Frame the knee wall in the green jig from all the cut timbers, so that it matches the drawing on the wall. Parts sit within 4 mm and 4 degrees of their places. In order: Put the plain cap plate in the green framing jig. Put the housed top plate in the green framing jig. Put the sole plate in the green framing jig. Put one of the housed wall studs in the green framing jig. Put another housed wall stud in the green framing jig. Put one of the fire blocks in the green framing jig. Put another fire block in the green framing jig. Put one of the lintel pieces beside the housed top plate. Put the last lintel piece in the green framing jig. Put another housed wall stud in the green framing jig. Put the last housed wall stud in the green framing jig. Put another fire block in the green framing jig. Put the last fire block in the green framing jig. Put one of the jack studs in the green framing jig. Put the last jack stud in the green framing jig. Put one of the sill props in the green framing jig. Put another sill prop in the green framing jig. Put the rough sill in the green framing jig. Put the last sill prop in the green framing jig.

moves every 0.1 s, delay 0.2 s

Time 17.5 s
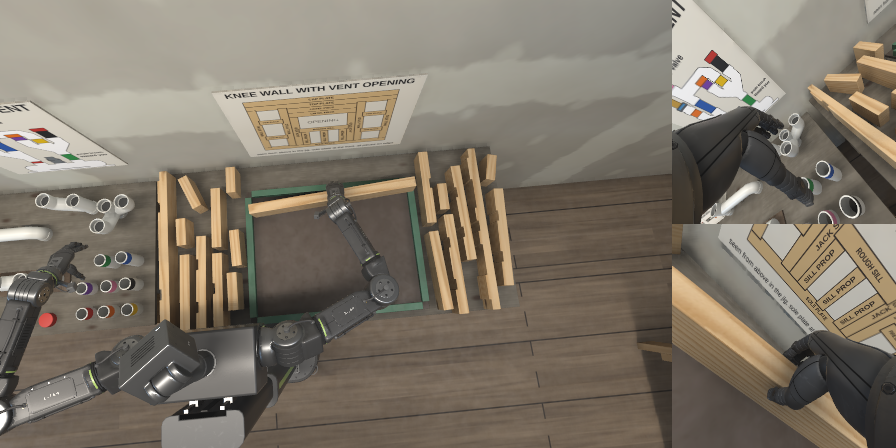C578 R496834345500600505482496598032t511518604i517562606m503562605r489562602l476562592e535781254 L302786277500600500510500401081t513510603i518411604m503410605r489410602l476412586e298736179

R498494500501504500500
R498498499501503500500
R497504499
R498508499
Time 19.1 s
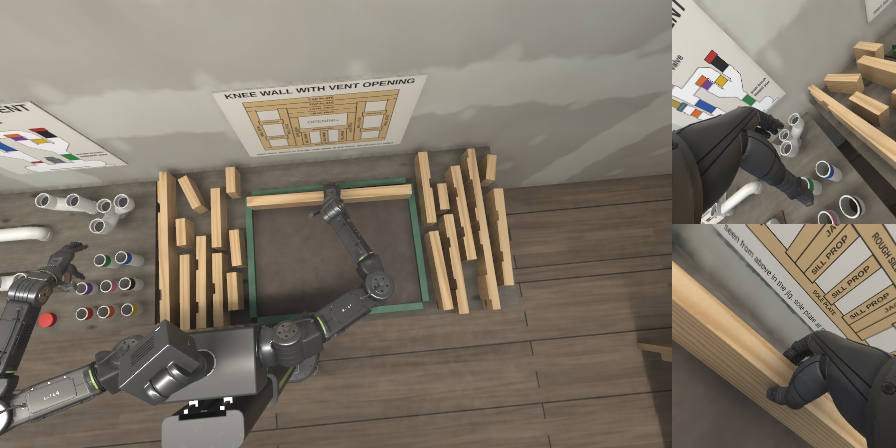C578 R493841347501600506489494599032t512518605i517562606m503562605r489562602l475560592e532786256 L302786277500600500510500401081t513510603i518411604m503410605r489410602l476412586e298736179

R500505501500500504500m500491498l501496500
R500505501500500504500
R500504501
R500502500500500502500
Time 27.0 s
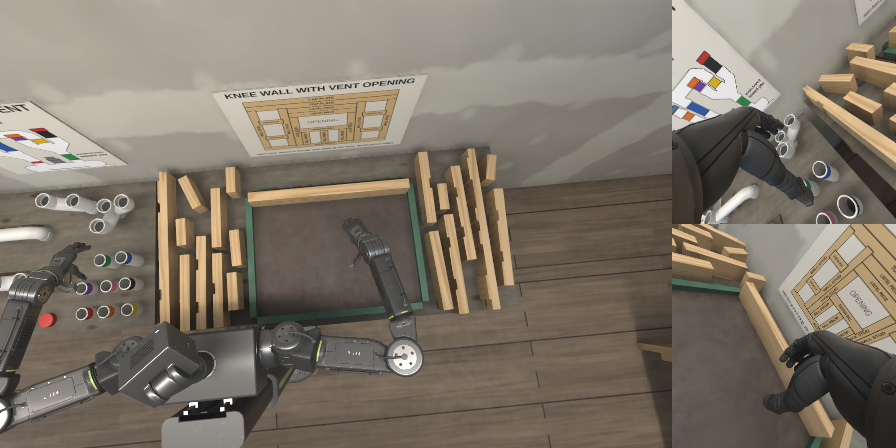C578 R514804302500600500444500583048t513509604i518570605m504570605r490570602l477572592e545746213 L303791277503600497500497400081t513510603i518411604m503410605r489410602l476412586e296741181

L537551519497546494500e481546545
L546550523500552495500e484540555
L551544524503557497500e490531563
L551537523506557499500e494523565
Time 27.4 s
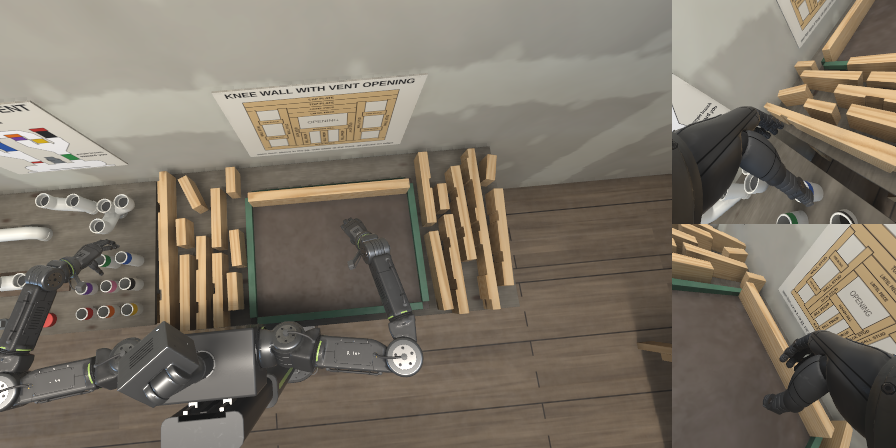C578 R513804302501600500444500583048t513509604i518570605m504570605r490570602l477572592e545746213 L315808283507599490451495413081t513510603i518411604m503410605r489410602l476412586e289756195

Re499499500 L546529520508555500500e500512563
L538521517508548501500e503503557
L527513513508540502500e505494547
Re500498500 L517508508506529502500e506492534
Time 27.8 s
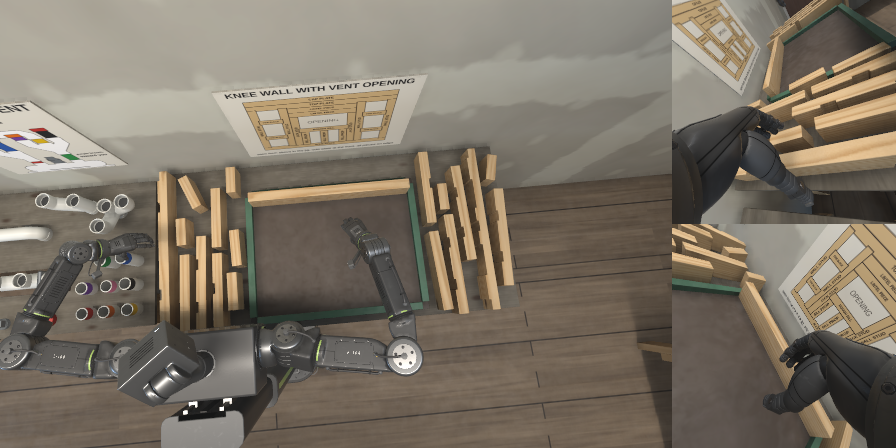C578 R513804302501600500444500583048t513509604i518570605m504570605r490570602l477572592e545745213 L331820291503600494408501461081t513510603i518411604m503410605r489410602l476412586e288762217

L509504505504518501500e504495520
Le501498510
hold
hold
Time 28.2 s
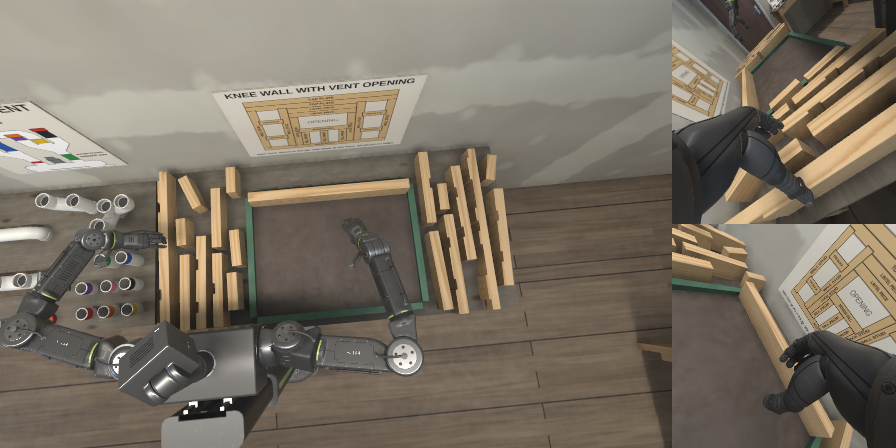C578 R513805302500600500444500583048t513509604i518570605m504570605r490570602l477572592e545745213 L335822294500600499401500488081t513510603i518411604m503410605r489410602l476412586e290760226

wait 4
L500499498
hold
hold
hold
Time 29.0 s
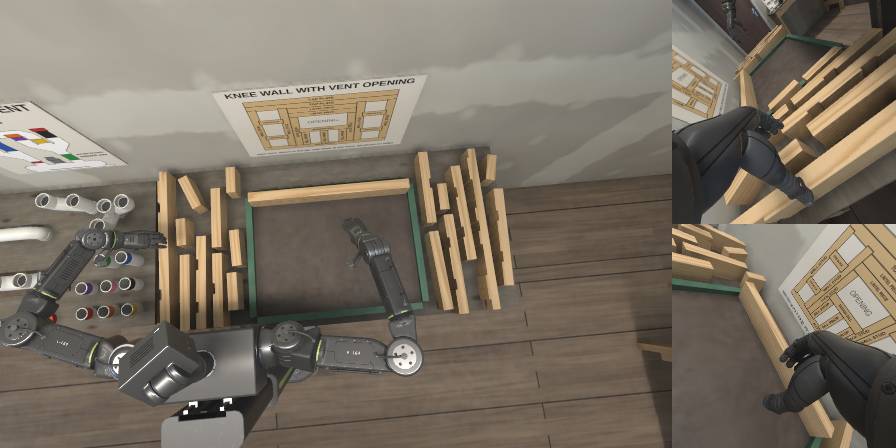C578 R513804302500600500444500583048t513509604i518570605m504570605r490570602l477572592e545745213 L335822294500600499401500488081t513510603i518411604m503410605r489410602l476412586e290760226

L500512499501500501500t500497501i500504501m500504500r500504500l500503502
L500525499t500491501i500509501m500509500r500510500l500507504
L500533499t500488501i500513501m500512500r500512500l500509504
L501534498t500488500i500512500m500512500r500512500l501510504
L500531498t500489500i500510500m500511500r500511500l501509502
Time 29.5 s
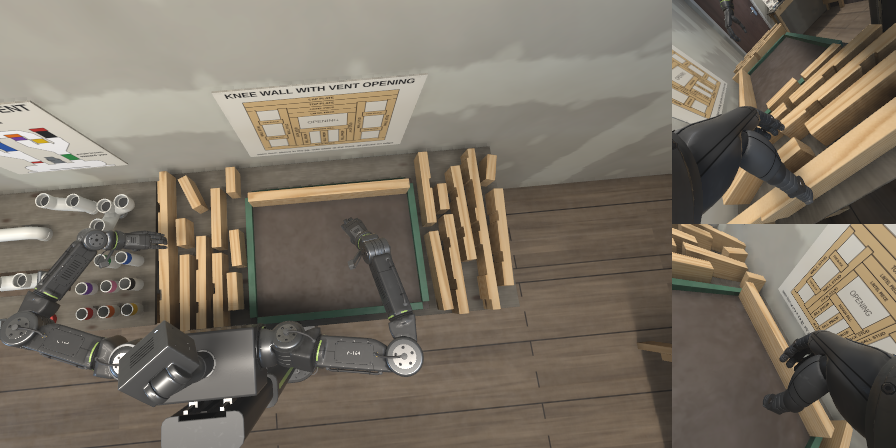C578 R513804302500600500444500583048t513509604i518570605m504570605r490570602l477572592e545745213 L335827294500600500401500488074t513504605i518419606m503417605r490417602l476417589e290762227

L500528498t500495500i500502500m500502500r500506500l500505501
L500521499t501482498i500509499m500506499r500503500l500503500
L500514499t500498500i500501500m500501500e502502507
L500507499t501485498i500509499m500507499
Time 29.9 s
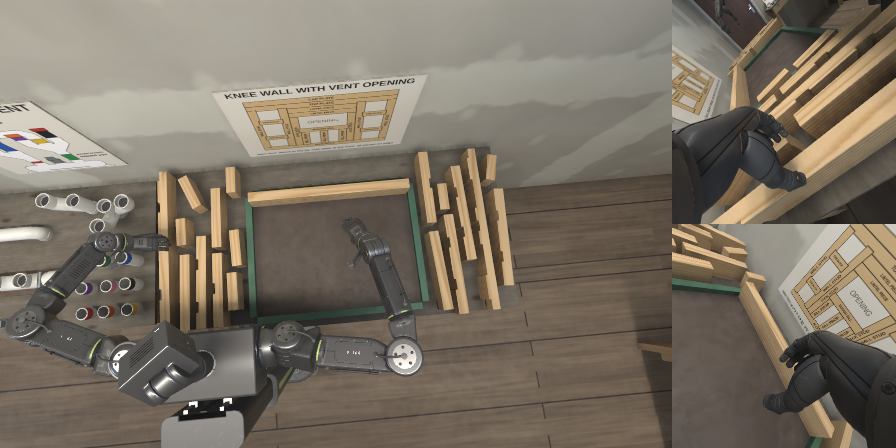C578 R513804302500600500444500583048t513509604i518570605m504570605r490570602l477572592e545745213 L335838294500600500401500488052t513492605i518429606m503427605r490429602l477427591e291765230

Lt499506500i500497500m500500501
Li500497500
Lm500498500
hold
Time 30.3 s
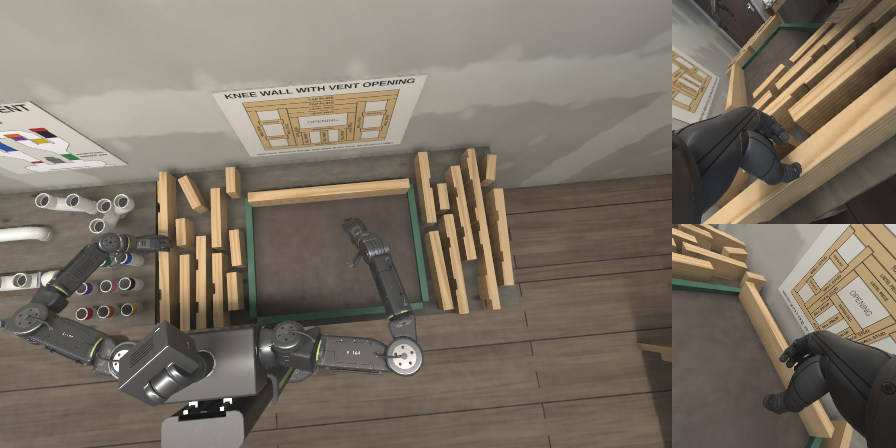C578 R513804302500600500444500583048t513509604i518570605m504570605r490570602l477572592e545745213 L336841293500600500401500488040t513484604i518433605m503431605r490429602l477428591e291764231

hold
L499502500
L498505501
L498510501
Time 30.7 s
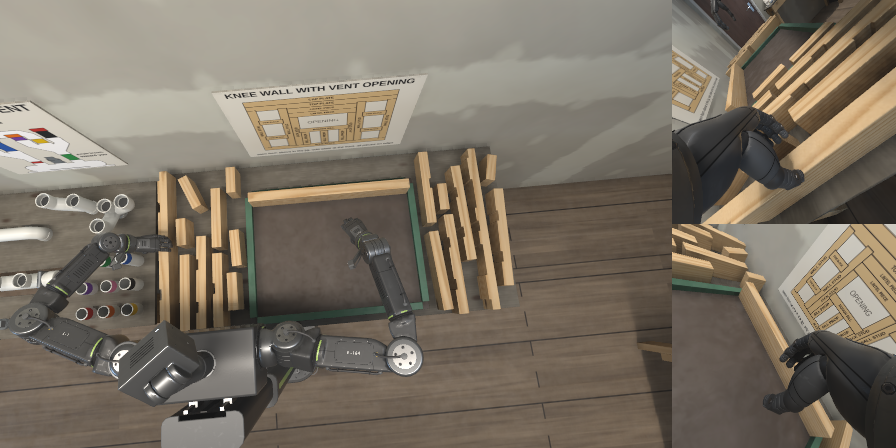C578 R513804302500600500444500583048t513509604i518570605m504570605r490570602l477572592e545745213 L335841294499600500401500488047t512490604i518431605m503430605r490429602l477428591e291764231

L498515501
L498519500
L499520500
L500516499
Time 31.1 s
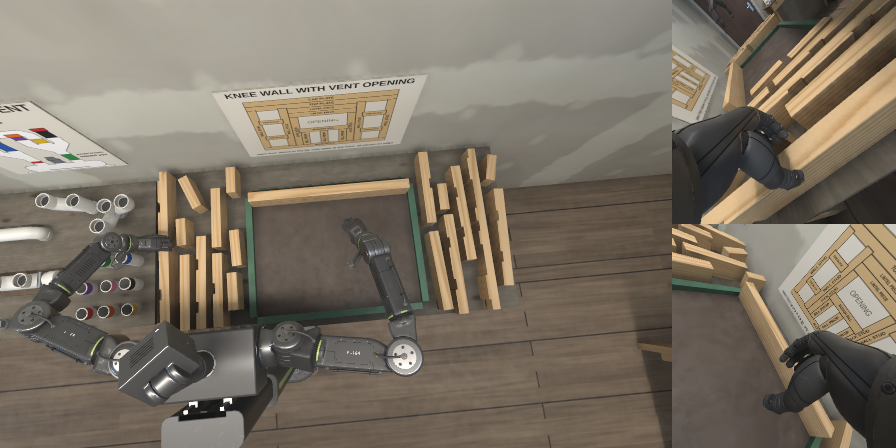C578 R513804302500600500444500583048t513509604i518570605m504570605r490570602l477572592e545745213 L335846294500600500401500488047t512490604i518431605m503430605r490429602l477428591e292766233

L500512499
hold
hold
hold
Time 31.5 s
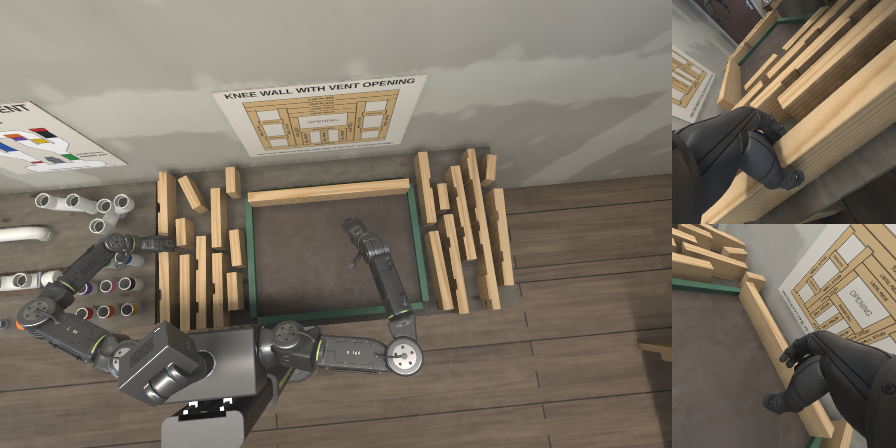C578 R513804302500600500444500583048t513509604i518570605m504570605r490570602l477572592e545745213 L335851294500600500401500488047t512490604i518431605m503430605r490429602l477428591e293768234

hold
Lt500494500i500505500m500505500r500505500l500506500
hold
Li500505500m500505500r500505500l500506500
Lt500496500i500505500m500505500r500505500l500506500
Lt500501500i500505500m500504500r500505500l500506500
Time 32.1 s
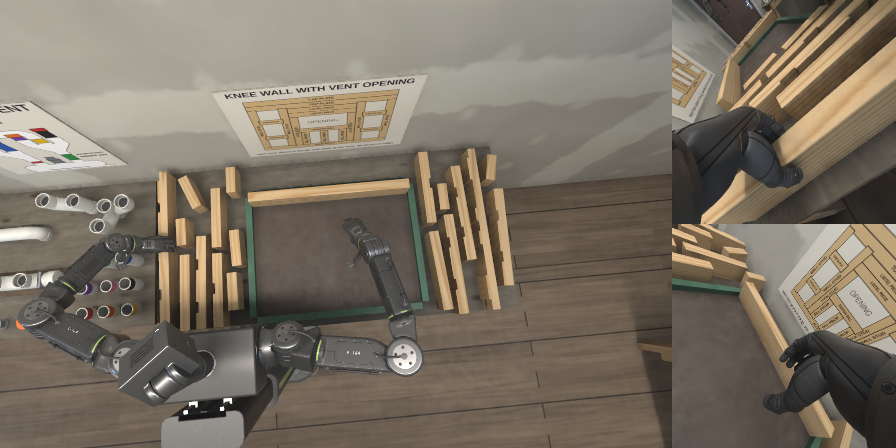C578 R513804302500600500444500583048t513509604i518570605m504570605r490570602l477572592e545745213 L335851294499600500401500488039t512486604i518435605m503435605r490434602l477434591e293768234

Li500501500m500502500r500505500l500506500
L499500500t501486498i500506499m500502499r500504500l500501500
Lt503471492i500513497m500505498r500503499l500501500
Lt504462485i499519494m500509497r500505499l500502500
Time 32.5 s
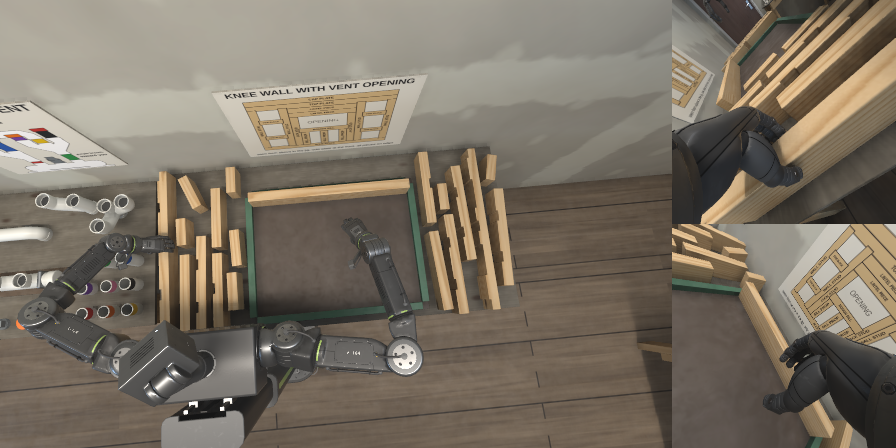C578 R514804302500600500444500583048t513509604i518570605m504570605r490570602l477572592e545745213 L335851294499600500401499488036t512487604i518438605m503438605r490439602l477440592e293768234

L499499499t504464486m500510497
Lt504464486i499521494m500512497
hold
L499497500500500500500t504464485
L499493500500502500500t504463485
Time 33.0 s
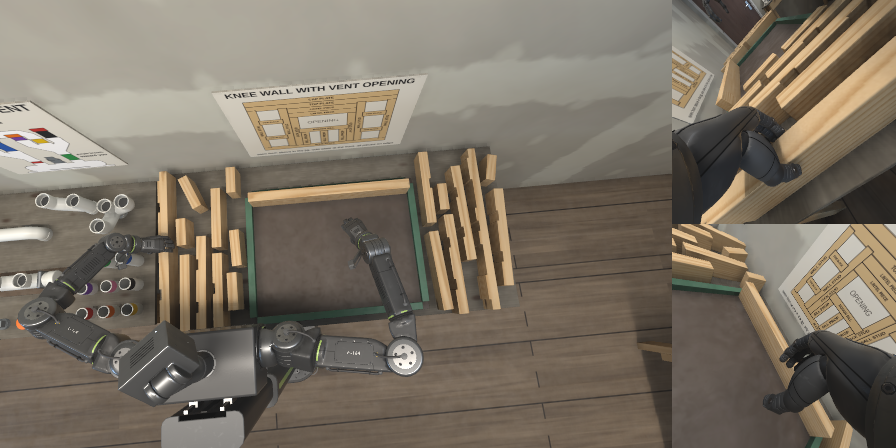C578 R513804302500600500444500583048t513509604i518570605m504570605r490570602l477572592e545745213 L335851294499600500401499488032t512483604i517439605m503438605r489438602l477439592e293768234

L499484500500503500500
L500472500500504500500
L500458499500503500500e496485492
L501445498t501463484i500522493r501506499l501502500e495483489
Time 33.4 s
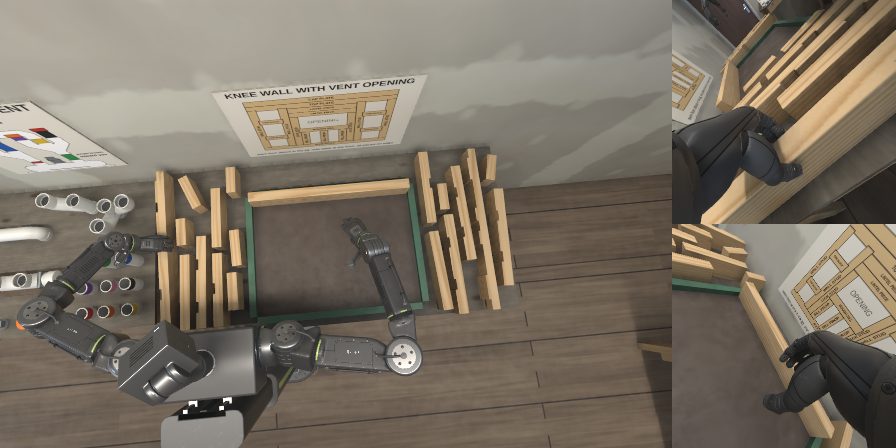C578 R513804302501600500444500583048t513509604i518570605m504570605r490570602l477572592e545745213 L334849295499600500400499491032t514483604i517438605m503439605r489439602l477440592e293768234

L502440498500501500500e495483487
L502440499e495485488
L501448499t499464485i501522493l500502500e497488491
L501459499e499491494
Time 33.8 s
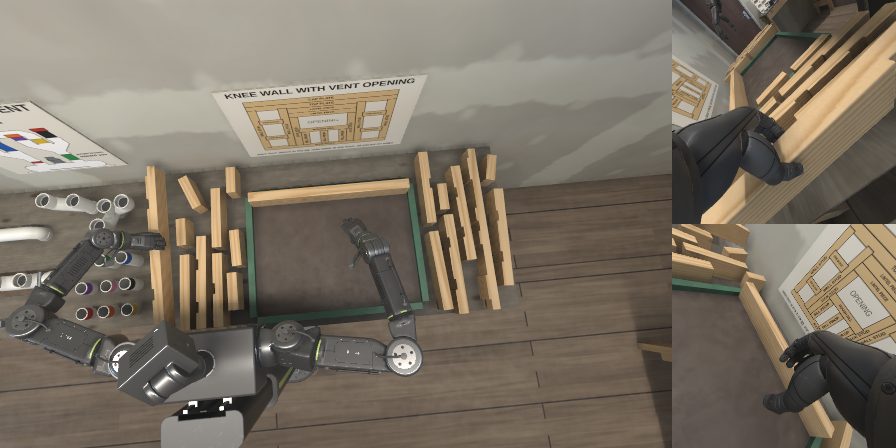C578 R513804302500600500444500583048t513509604i518570605m504570605r490570602l477572592e545745213 L334832294499600500400499493032t515483605i516438605m503439605r490440603l477441592e291763230

L501473499e499495497
L501485499e500498500
Le501498501
hold
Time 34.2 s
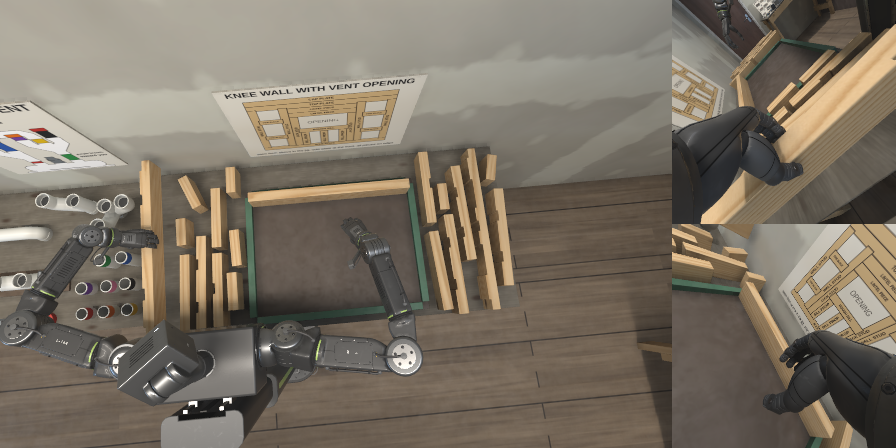C578 R513804302500600500444500583048t513509604i518570605m504570605r490570602l477572592e545745213 L334819294499600500400499494032t514483605i518439605m503439605r490440603l477441592e290759227

Lt499463484r500506498
hold
hold
B499497500
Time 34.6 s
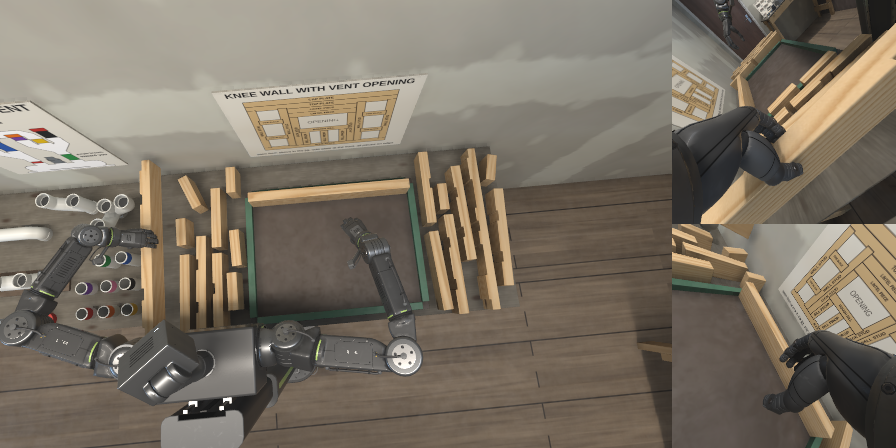C578 R513804302501600500444500583048t513509604i518570605m504570605r490570602l477572592e545745213 L334819295499600500400499494032t514483605i518438605m503439605r489440603l477441592e290759227

B498491500
Lt498463484r501505499 B497485500
B496478500
B495472500
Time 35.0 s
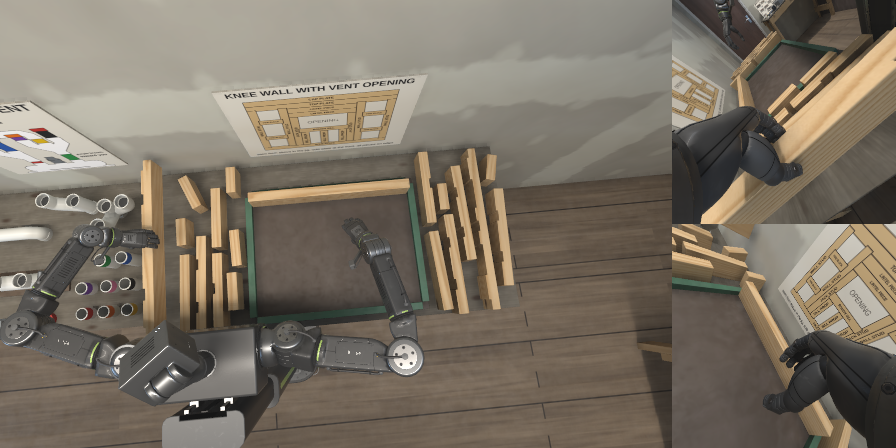C578 R515804302501600500444500583048t513509604i518570605m504570605r490570602l477572592e547745213 L336819294500600500400500494032t514483605i518439605m503439605r489440602l477441592e292759227

L503496499 B494467500
B493461500
B492456500
B491451500
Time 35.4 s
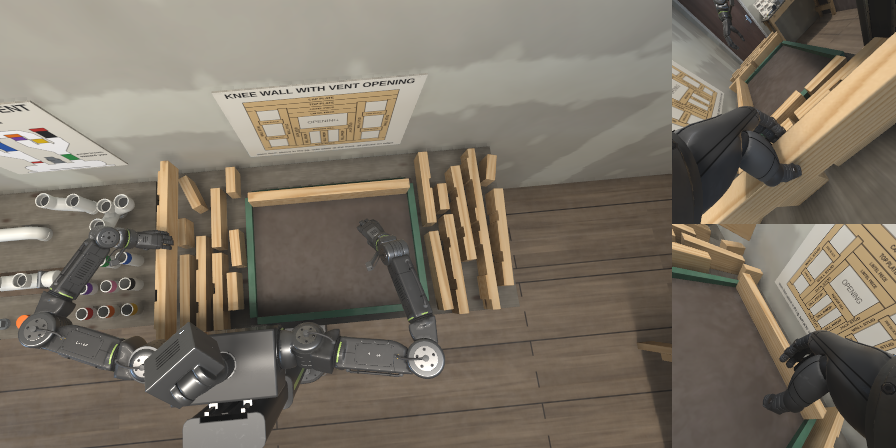C578 R529804301501600500444500583048t513509604i518570605m504570605r490570602l477572592e559745212 L350819293499600500400499494032t512484604i518439605m503439605r490439603l477440592e304759226

L502496498 B490447501
B490443501
B489440500
B488437500
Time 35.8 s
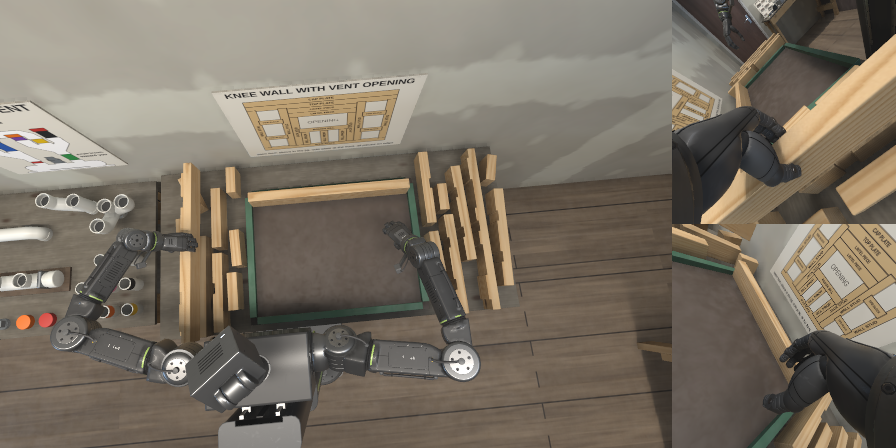C578 R555804299501600500444500583048t513509604i518570605m504570605r490570602l477572592e587745210 L376819291500600500400500493032t512484604i518439605m503439605r490439603l477440592e332759223

B488435500
B488433500
B487432500
B487431501
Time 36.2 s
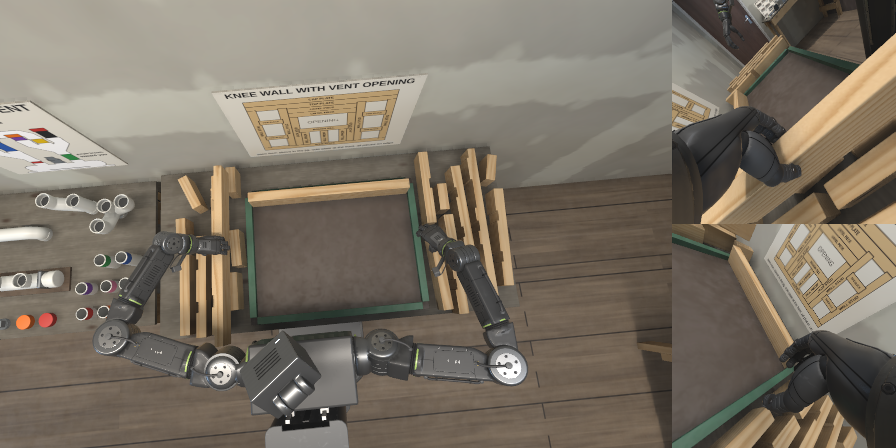C578 R580804297501600500444500583048t513509604i518570605m504570605r490570602l477572592e608745208 L401819289500600500400499493032t512484604i518439605m503439605r490439603l477440592e353759221

B487431501
L501496499t501463485i499520494m501510497r500506498l500503500 B487432500
B488433500
B488435500
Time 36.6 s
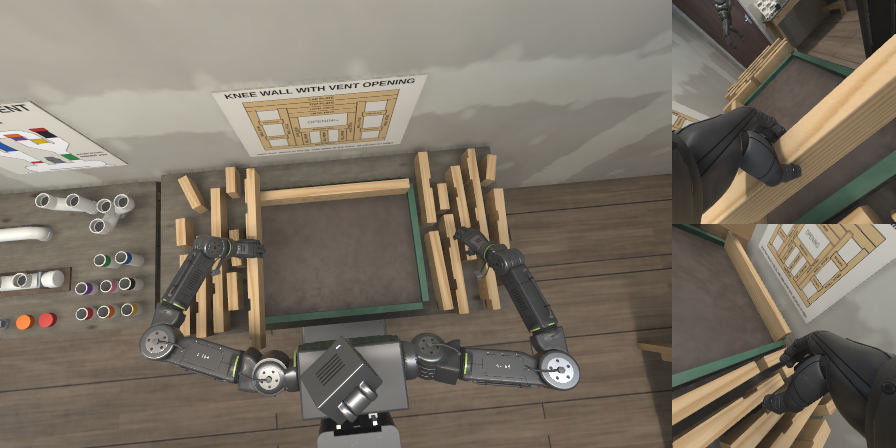C578 R611804294500600500444500583048t513509604i518570605m504570605r490570602l477572592e639745206 L432819286499600500400499493032t512484604i518439605m503439605r490439603l477440592e384759219

B488437500
B489440500
B490444501
B490448501
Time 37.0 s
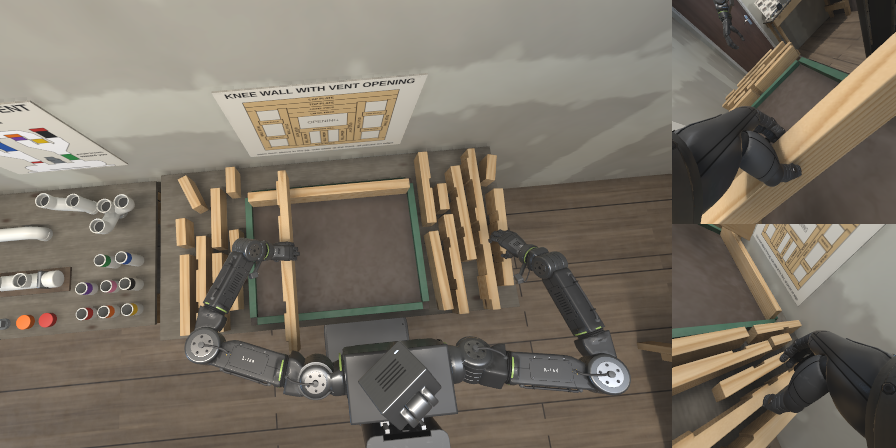C578 R640805292500600500444500583048t513509604i518570605m504570605r490570602l477572592e668745203 L461819284499600500400499493032t512483604i517439605m503439605r489439602l477440592e414759216

B491452500
B492456500
B493462500
B494468500
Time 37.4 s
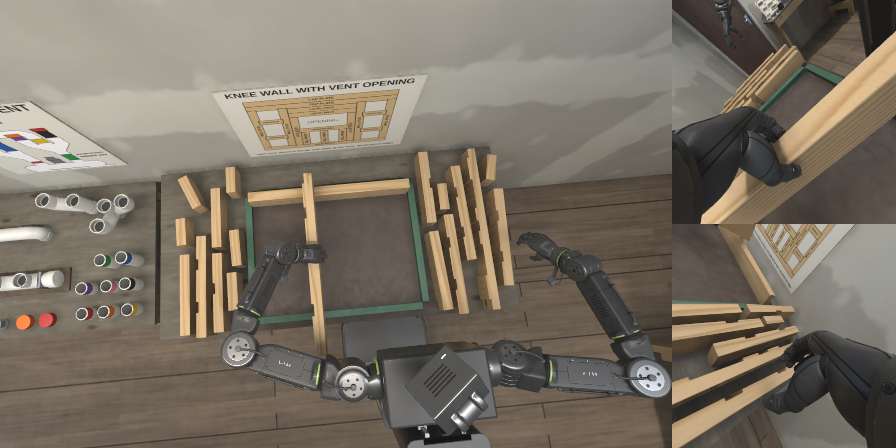C578 R665805290500600500444500583048t513509604i518570605m504570605r490570602l477572592e697745201 L486819282499600500400499493032t512483604i517439605m503439605r489439602l477440592e442759214

B495473500
B496479500
B498486500
B499492500
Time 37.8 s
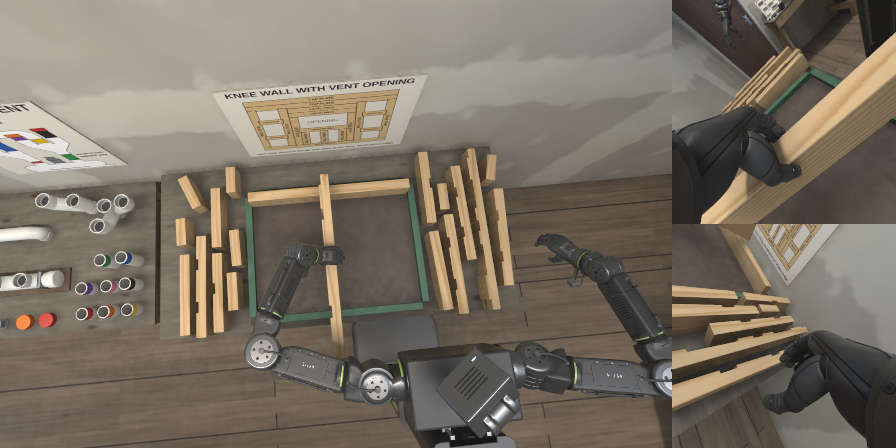C578 R678805289500600500444500583048t513509604i518570605m504570605r490570602l477572592e709745200 L499819281499600500400499493032t512483604i517439605m503439605r489439602l477440592e454759213

hold
hold
hold
hold
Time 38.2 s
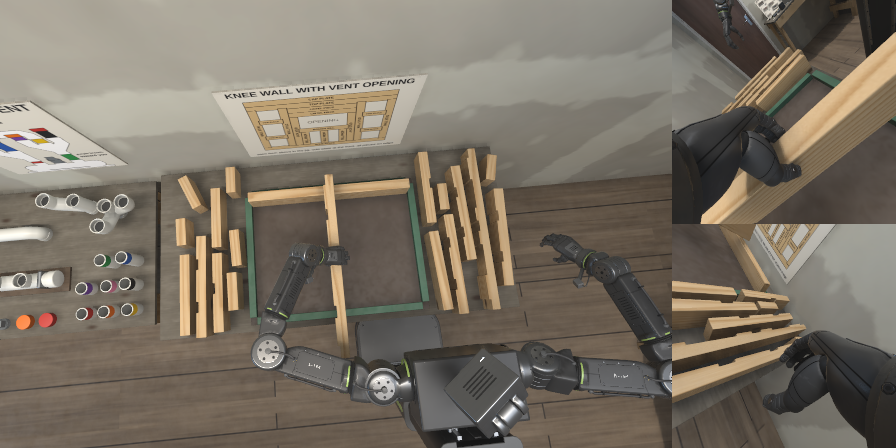C578 R679805289500600500444500583048t513509604i518570605m504570605r490570602l477572592e711745200 L501819281499600500400499493032t512483604i517439605m503439605r489439602l477440592e457759213

hold
L501496500500498500500
L500496501500494500500
L500496504500489499500
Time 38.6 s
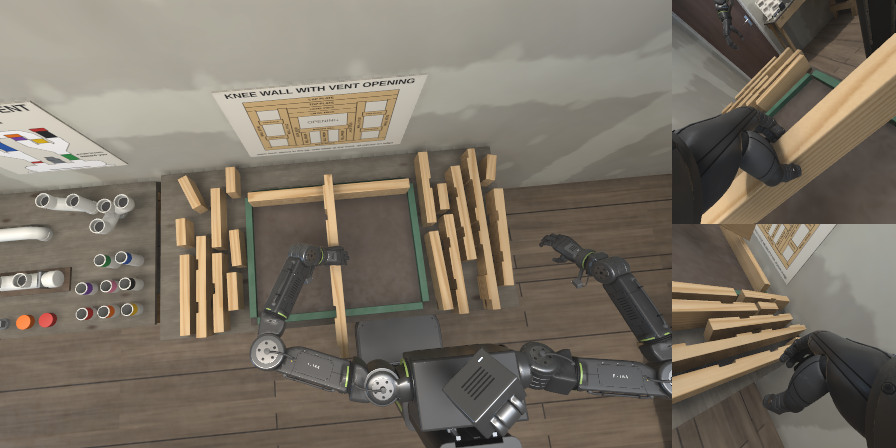C578 R679804289500600500444500583048t513509604i518570605m504570605r490570602l477572592e711745200 L500819281499600500400499493032t512484604i517439605m503439605r489439602l477440592e456759213

L500496506501484499500r500505499l499503500
L501496508501480499500
L501496509501478499500
L501496509501478498500
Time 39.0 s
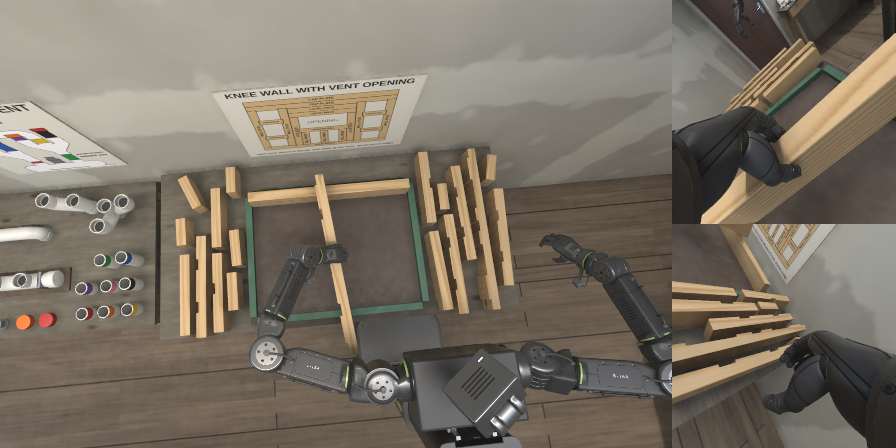C578 R679804289501600500444500583048t513509604i518570605m504570605r490570602l477572592e711745200 L500819283500600500403500476032t512483604i517439605m503439605r489439602l476440592e456759211

L500495509501478498500
L500495509501478498500l500504499
L500496509501477499500
L501496509501477499500
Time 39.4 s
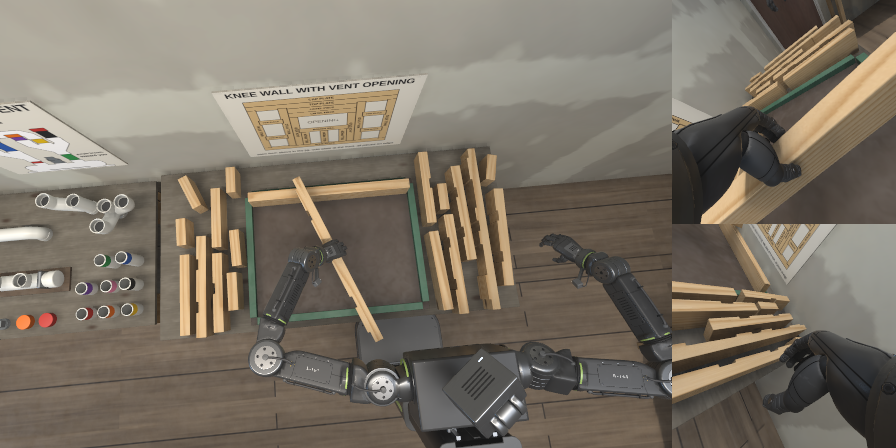C578 R679804289501600500444500583048t513509604i518570605m504570605r490570602l477572592e711745200 L500819286502600500411502454032t512483604i517439605m503439605r489439602l476440592e456760209

L501497508501477499500
L501496508501478499500
L500496508502478499500
L500496509502478499500
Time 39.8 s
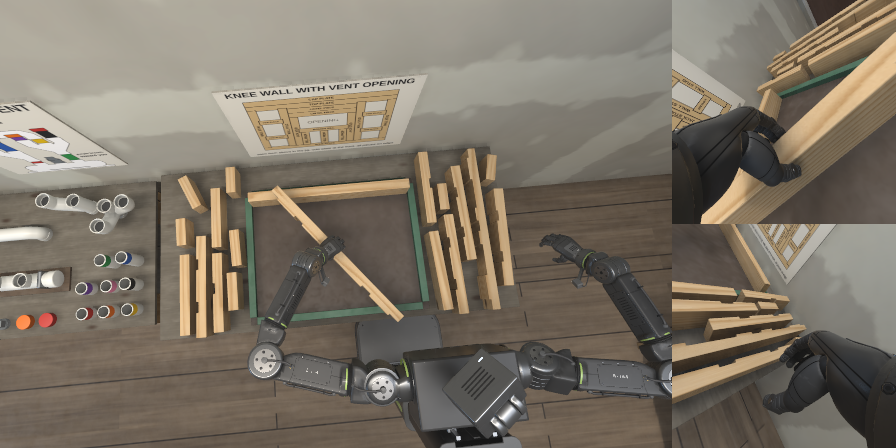C578 R679804289501600500444500583048t513509604i518570605m504570605r490570602l477572592e711745200 L500820290503600501428503431032t512483604i517439605m503439605r489439602l476441592e455760207

L500496509502477499500
L500496509502477499500e501497503
L500496509502478499500e502497506
L501496511502478499500e503496508
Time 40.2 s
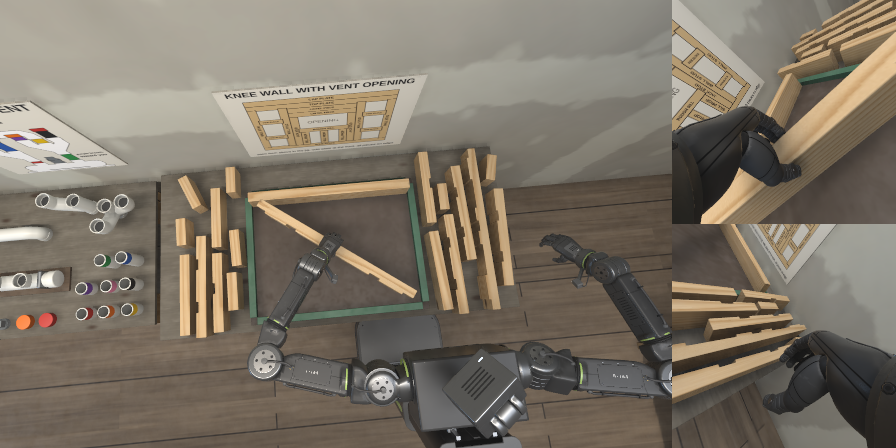C578 R679804289501600500444500583048t513509604i518570605m504570605r490570602l477572592e711745200 L500820294504600504452505412032t512483604i517439605m503439605r489439602l476441592e455760207

L501497514503479499500
L501497522504480499500
L500499529506481498500
L499502540507482498500
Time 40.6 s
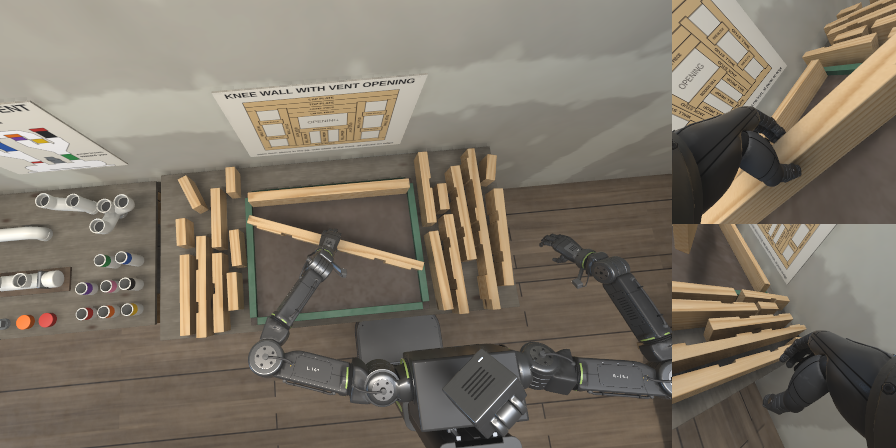C578 R679804289501600500444500583048t513509604i518570605m504570605r490570602l477572592e711745200 L500820300503600508476508403032t512484604i517439605m503439605r489439602l476441592e456759210

L498504548509483498500
L498506555510485498500r501505499l501504500
L498507557511486498500e519511544
L498513549510489499500e519516538
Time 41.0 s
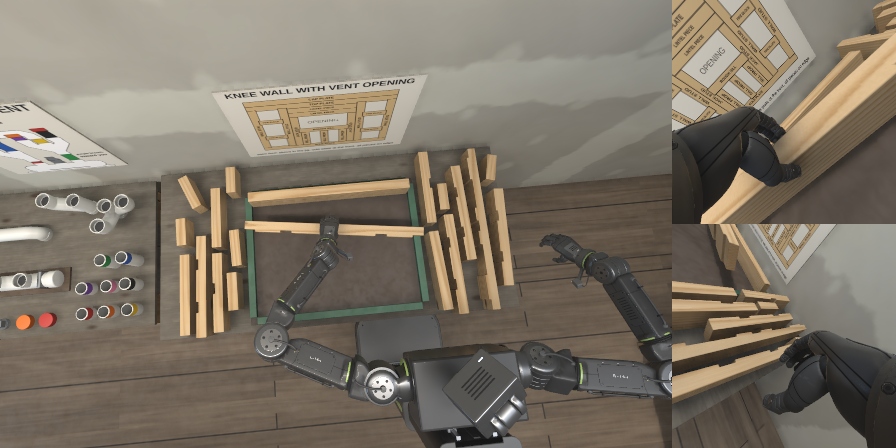C578 R679804289501600500444500583048t513509604i518570605m504570605r490570602l477572592e711745200 L499822316504598517496517402032t512484604i517439605m503439605r489439602l476441592e460761223

L498518536508492500500e516517529
L499519519505495500500e512517519
L499516507e507514510
L500508501e504506506
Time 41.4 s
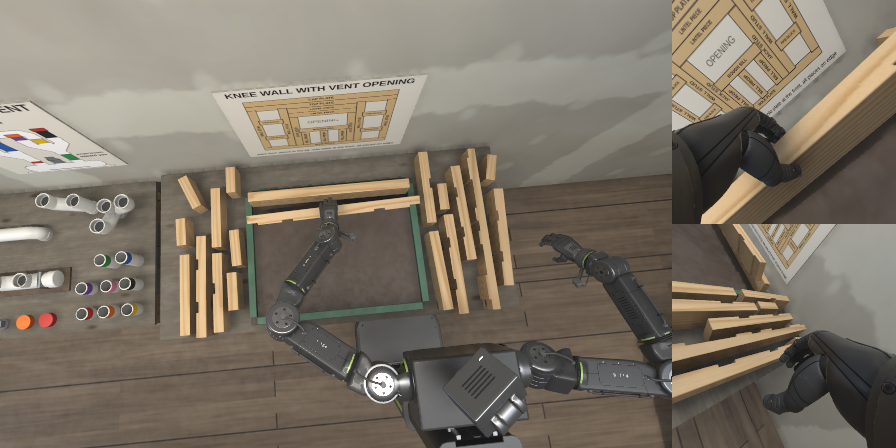C578 R679805289501600500444500583048t513509604i518570605m504570605r490570602l477572592e711745200 L498829331503597526507526404032t512484604i517439605m503439605r489440602l476441592e465766234

hold
hold
hold
hold
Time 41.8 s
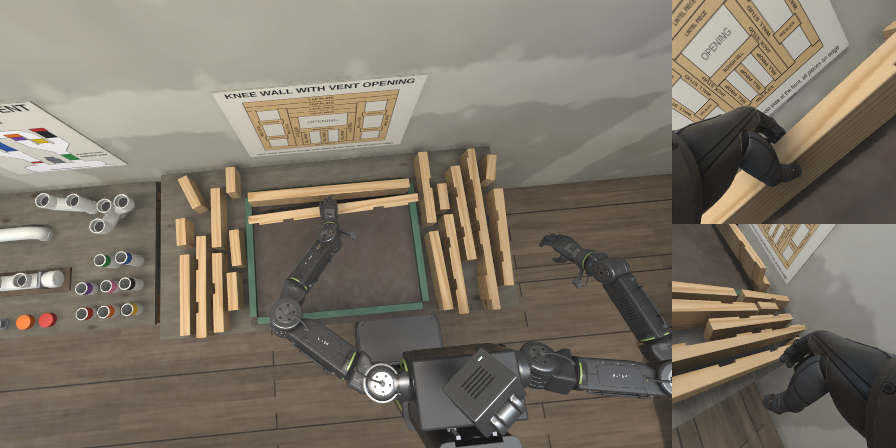C578 R679804289500600500444500583048t513509604i518570605m504570605r490570602l477572592e711745200 L498832332502596527508527404032t512484604i517439605m503439605r489440602l476441592e466768235

hold
hold
L500494497501500500500
hold
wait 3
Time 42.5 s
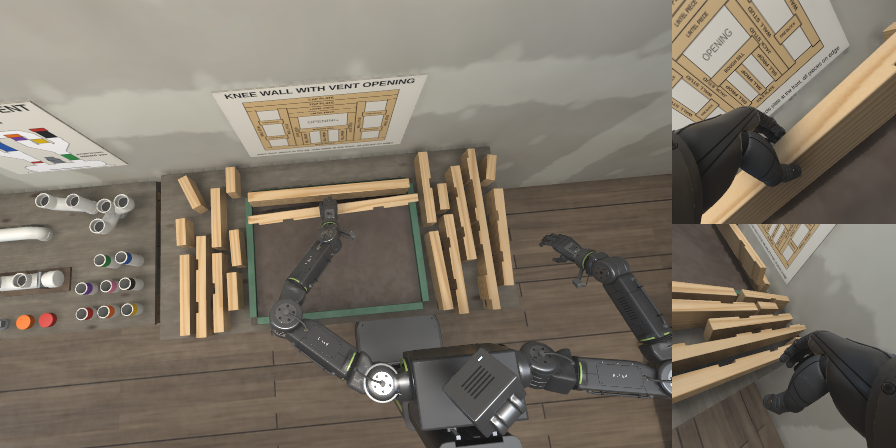C578 R679804289500600500444500583048t513509604i518570605m504570605r490570602l477572592e711745200 L498832331502596527508527404032t512484604i517439605m503439605r489440602l476441592e466768235

L500496499502502500500t501463484l502503500
L499496500503503499500
L499500500503503499500
L500505500
L501509500
L500510500t502462484l501502499
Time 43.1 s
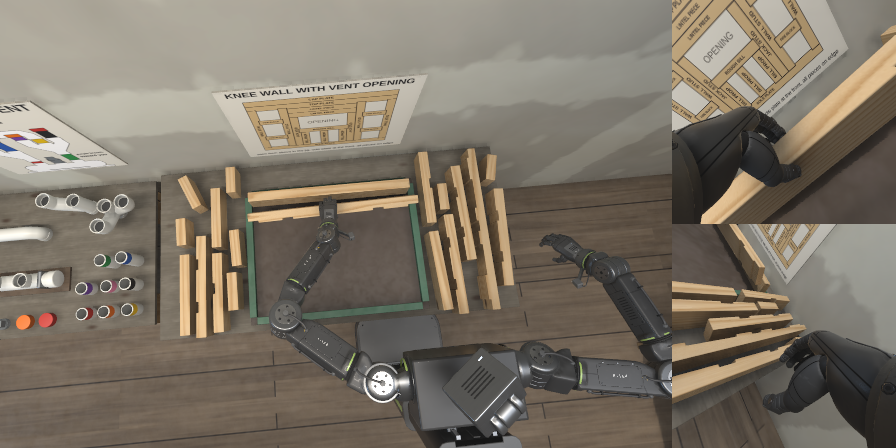C578 R679804289500600500444500583048t513509604i518570605m504570605r490570602l477572592e711745200 L498833332504595530505529405032t511484604i517439605m503439605r489440602l477441592e466769234

L500510500
L499509500
L497505500
L496500499
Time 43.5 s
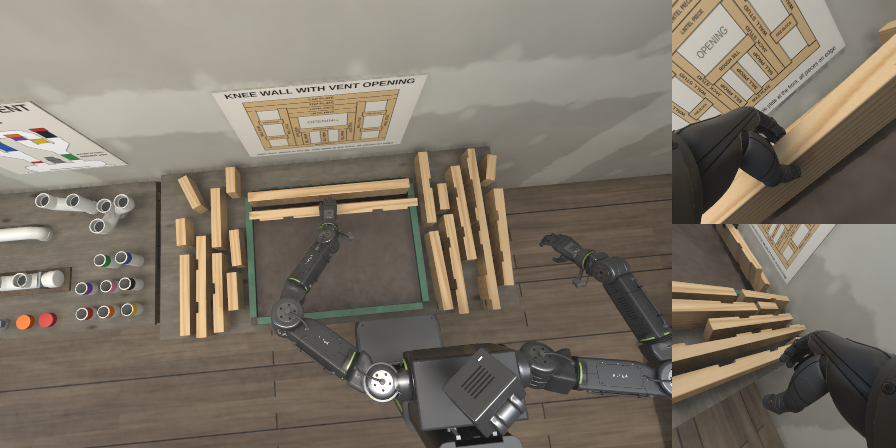C578 R679804289500600500444500583048t513509604i518570605m504570605r490570602l477572592e711745200 L498837333504595530505529405032t511484604i517439605m503439605r489440602l477441591e467771235

L494498499
L494497499t503462484i500519494l499501500
L494497500
L494497500
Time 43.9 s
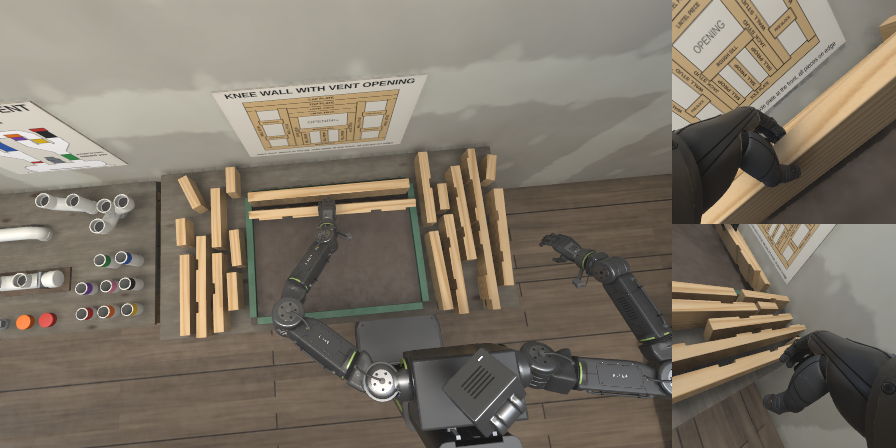C578 R679804289500600500444500583048t513509604i518570605m504570605r490570602l477572592e711745200 L496839333504595530505530405032t511484604i517439605m503439605r489439602l477441591e467773235

L497500501501500501500
L500503501501500503500
L502506501500500504500
L502506501
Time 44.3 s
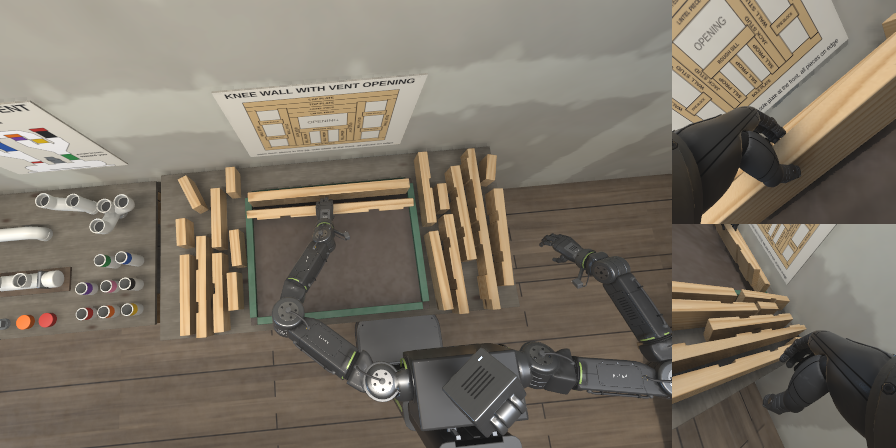C578 R679804289500600500444500583048t513509604i518570605m504570605r490570602l477572592e711745200 L495840334504595530505530405032t511484604i517439605m503439605r490439603l477441591e467773236

L502506500500500503500t504462484l500502500
L501505500500500503500
L501502500
hold
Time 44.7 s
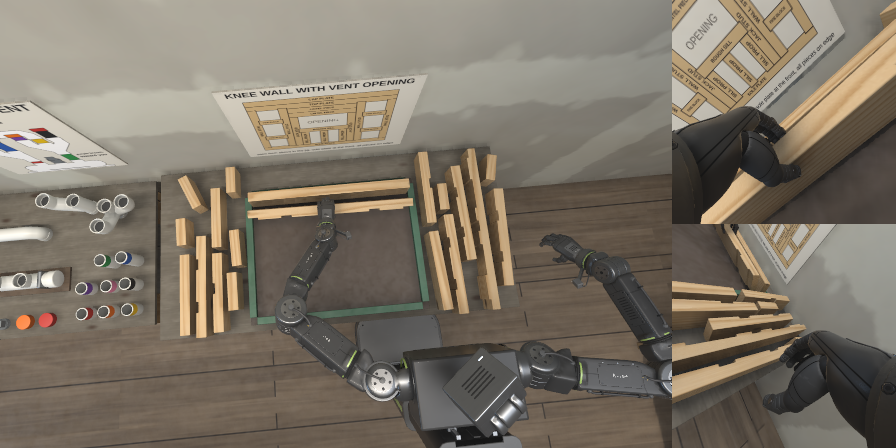C578 R679805289500600500444500583048t513509604i518570605m504570605r490570602l477572592e711745200 L495843335501596529504529404032t511484604i517439605m503439605r490439602l477441591e469775237

hold
hold
L501497501501500501500
L502497505
L502497507
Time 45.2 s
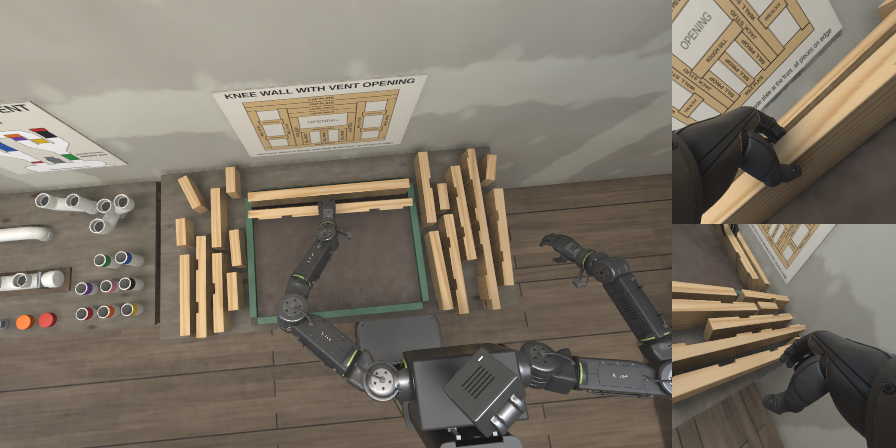C578 R679804289500600500444500583048t513509604i518570605m504570605r490570602l477572592e711745200 L496845335499596529503529404032t512484604i517439605m503439605r490440602l477441591e470776238

L502497506
L501497505
L500496504
L501496504
